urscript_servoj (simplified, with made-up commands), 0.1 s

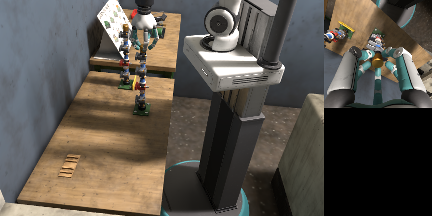R joints 38 -1 141 0 40 -88, 316 -197 357, 0 0 -100, 64 76 0, 39, tips 0 -27 146, 27 -8 147, 16 23 147, -16 22 147, -26 -8 146. Torso joints 852. Base. Camera 618 1004 937, -26 -76 -60, -96 28 6
servoj([0.6591, -0.0171, 2.4580, 0.0068, 0.7021, -1.5348])
rq_move(192)
set_thumb([0.000, -0.027, 0.146])
set_index([0.027, -0.008, 0.147])
set_middle([0.016, 0.023, 0.147])
set_ring([-0.016, 0.022, 0.147])
set_little([-0.026, -0.008, 0.146])
set_torso([0.852])
set_base([0.000, 0.000, 0.0000])

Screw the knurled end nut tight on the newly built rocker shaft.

servoj([0.6561, -0.0172, 2.4560, 0.0042, 0.7058, -1.9835])
rq_move(191)
set_middle([0.017, 0.023, 0.146])
set_ring([-0.016, 0.023, 0.147])
set_base([0.000, 0.000, 0.0001])
